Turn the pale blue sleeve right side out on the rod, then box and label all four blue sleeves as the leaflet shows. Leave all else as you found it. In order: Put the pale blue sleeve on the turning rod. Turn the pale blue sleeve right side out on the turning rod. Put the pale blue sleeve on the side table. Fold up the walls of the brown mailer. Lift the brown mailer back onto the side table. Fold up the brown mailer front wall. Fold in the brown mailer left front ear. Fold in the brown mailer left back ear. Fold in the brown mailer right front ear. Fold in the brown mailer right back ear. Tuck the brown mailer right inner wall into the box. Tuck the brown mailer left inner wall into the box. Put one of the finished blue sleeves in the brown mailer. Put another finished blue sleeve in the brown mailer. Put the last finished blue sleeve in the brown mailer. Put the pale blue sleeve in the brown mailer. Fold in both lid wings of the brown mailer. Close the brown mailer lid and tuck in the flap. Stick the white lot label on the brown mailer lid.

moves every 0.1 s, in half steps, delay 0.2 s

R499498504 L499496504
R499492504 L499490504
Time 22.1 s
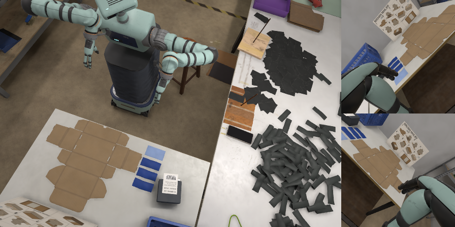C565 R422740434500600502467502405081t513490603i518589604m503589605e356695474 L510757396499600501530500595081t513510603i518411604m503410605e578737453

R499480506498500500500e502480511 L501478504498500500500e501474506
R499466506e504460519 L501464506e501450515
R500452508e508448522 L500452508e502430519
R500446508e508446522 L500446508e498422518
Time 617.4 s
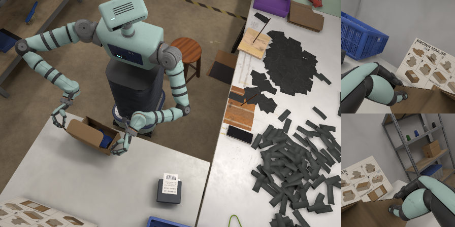C565 R386772352535530411407500463000t513532604i518543605m504545605e340731440 L453773323411528465463500593000t512466604i517456605m503454605e546784391

Rt502516493i499491496m500494496
Rt502514494i499493497m500495497
Rt502515494i499492497m500494497
Rt503517493i499491496
Rt503519491i499489495m500493496
Rt503520491i499488495m500492496
hold
R505496505500504500500t503519492i501489495m500493496 L503498505t504480491i499512495
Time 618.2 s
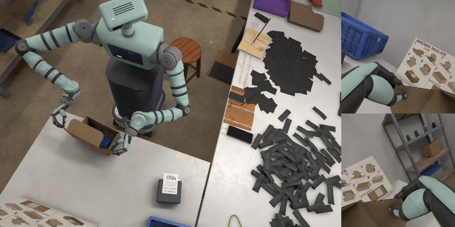C565 R386772352536530411407500463000t513533604i516543605m504545605e340731440 L453773322411528465463500593000t512466604i517456605m504454605e546784391

R516496512500512500500 L505500513
R522496511500512500500t503515494i502492496m500495497 L506500520t503481492
R525496507t503512495i500494497 L504502521i502512495
R524496501t502513494i500493497 L498500520500498500500t503482492m500507497
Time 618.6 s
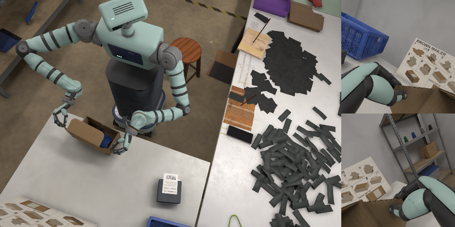C565 R388772353530530409405500468000t513533604i517543605m504545605e342732437 L453773325411528465463500593000t512466604i514456605m504454605e546785393

R523498497500498500500t502515494i499491497m500494497 L494500517
R522498494t502516493i499490496 L492498517500498500500
R524496495498496500500 L493498515
R519496496 L495498513500498500500
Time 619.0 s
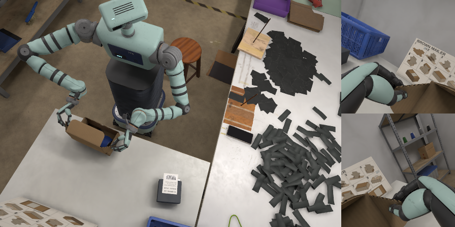C565 R392772353530530409405500468000t513533603i517544605m504544604e344733433 L453774328412529463461500592000t513466604i518456605m504455604e545788395

L496498507
hold
Li499511495
hold
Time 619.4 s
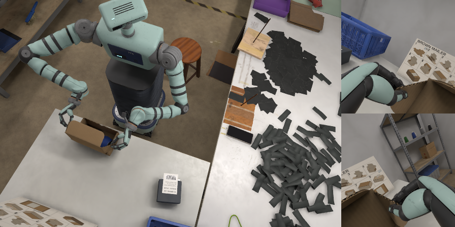C565 R394772352531529409405500468000t514533604i517544605m503543604e344734432 L453774329412529462460500592000t514466604i518456605m504456604e544789396

R508498500t501513494i500492496m500498499 L493496505500500500500t501485494i499509496m500504498
R514502501502498498500t501511496i500493497m500498500 L488494508500496500500t500487495i498507497m500503499e485504495
R519502498502500498500t500510496i501494497m500499500e512500480 L484494509500494500500t500489496i498506498
R522500494t500509497i501495498 L483496511500494500500t500489496i499506498m499502500
R524498491500500500500t499508497m500499500 L486496509500494500500t500490497i500506498m499501500
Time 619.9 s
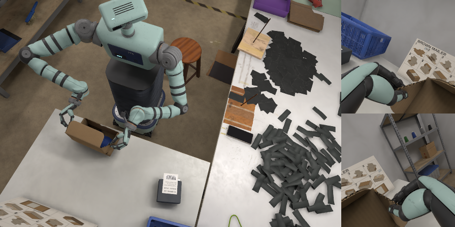C565 R396772352531530410405501468000t514532604i517544605m503544604e346734430 L451773330413529460458500591000t514467604i517455605m504456604e541790395

R525498489500502500500i499495499m500499500 L483498511500494500500
R525498487500502500500t498507498i499495499 L479498510500494500500t500491497
R525498487 L480498508500496502500i500508497
R523498487500500500500t498507498 L480498506500496502500t499490496
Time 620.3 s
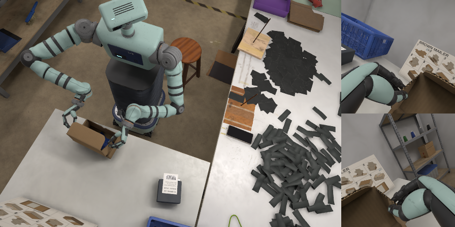C565 R399773351529530409404501470001t514532604i518546606m503546605e349735425 L449773331416529455453500588003t514468605i517452606m503453605e535792397

R519498486m501495498 L480498506
R515496489 L485498505500500500500t498489496
L489498506
hold
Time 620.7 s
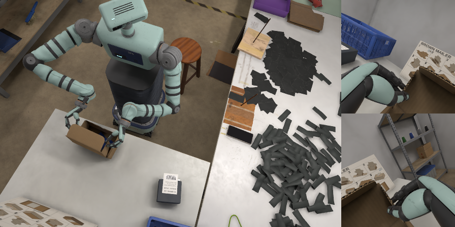C565 R402773348526530408404501473007t514529605i518550607m503549607e352736422 L446773331418529451449500586007t515470605i518450607m503451606e531794398

hold
Lt497489496
hold
R510498500498498500500t497508497 Lt496488496
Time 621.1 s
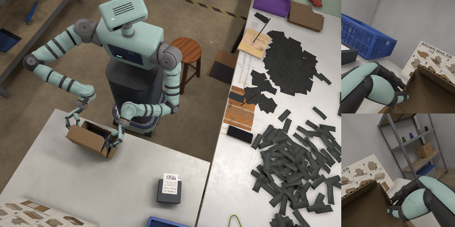C565 R402772348526530408404501473008t514529605i518550607m503549607e352736422 L446773331419529450448501585008t515470605i518449607m503451606e530794398

R514502503498502502500 L492502509502504502500
R517506508498504502500 L495506515502500502500m501506497e488512520
R518510512498506500500m500493497 L495512522502496502500e481520533
R515514515500506500500 L495516523500496500500e485518532
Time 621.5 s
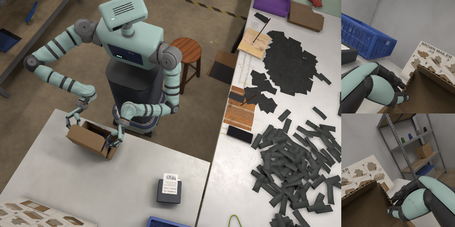C565 R403773348523529407403500476008t514529605i518550607m503549607e354737420 L446774332419528449447500585008t513471605i518449607m503451606e529795401

R513518515 L497520522500498500500
R513522515 L500522520
R512522513500498500500 L498522518
R508520510t501509498m501495498 L499520516
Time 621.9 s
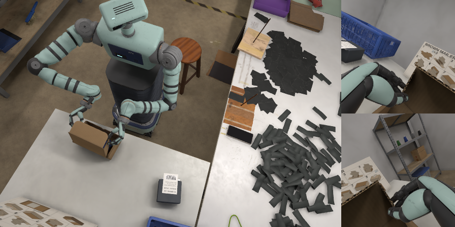C565 R405776352519529406402500480007t511528604i518549607m503548606e357739418 L447777336421528445443500582007t512471605i519449607m503452605e528799408

R509520508 L499520514t500488497m500504499
R509516506e507508495 L498516512e503506515
Rt503510497i499491497m500496498 L496508507e498504510
hold
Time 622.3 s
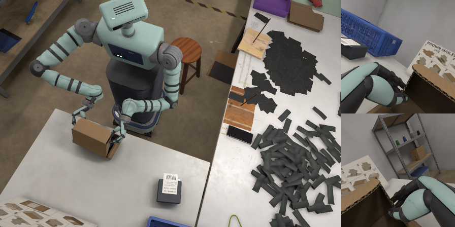C565 R406780355518528406402500481008t511528605i518549607m504547606e358741417 L448781339421528445443500582007t511471605i519449607m503453605e529800411

R504500499 Lt502488496
hold
R506500499502500500500
R508500500502504500500 L495502503502508498500
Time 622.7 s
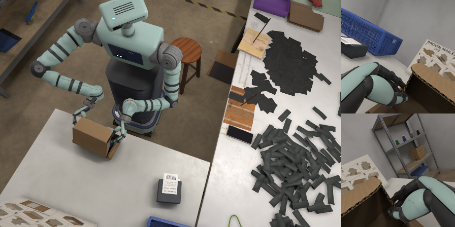C565 R406781355518528406402500481007t512529604i518549607m504547606e358741417 L448782339421528445443500582007t512471605i519449607m503453606e529801412

R510502502500508500500 L495504505
R511508504500506498500 L496508507500506500500
R509510506502502498500 L498512508
R504512509502500500500 L498514508
